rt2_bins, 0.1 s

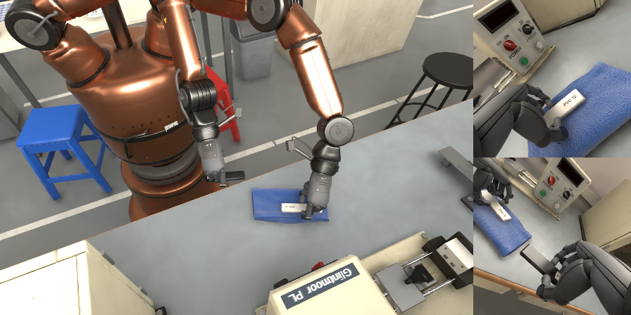R 473 127 69, 4 13 -99, 96 -29 0, 12, tips 14 22 91, 15 55 92, 5 38 52, -8 36 47. L 601 287 10, -11 -23 -97, -91 42 0, 12, tips 15 -22 91, 15 -55 92, 5 -38 53, -8 -36 47. Camera 881 20 670, -59 21 -78, 38 92 -4

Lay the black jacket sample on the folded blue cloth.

0 128 128 128 128 128 128 255 128 128 128 128 128 128 128 128 128 128 128 128 128 128 128 128 128 128 199 128 130 128 128 126 128 128 128 128 128 128 128
